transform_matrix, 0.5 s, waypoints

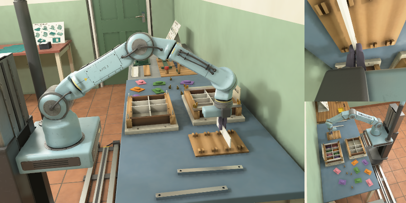R 706 -89 67, 1 0 -100, -100 1 -1, 3. Base. Camera 409 -1046 603, 3 92 -39, 100 -6 -7
matrix: -0.008 -1.000 0.006 0.706 -1.000 0.008 0.003 -0.089 -0.003 -0.006 -1.000 0.067; gripper: 0.003
base: 0.000 0.000 0.000

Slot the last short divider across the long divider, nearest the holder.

matrix: 0.298 -0.954 0.005 0.649 -0.954 -0.298 -0.003 -0.045 0.004 -0.004 -1.000 0.125; gripper: 0.000
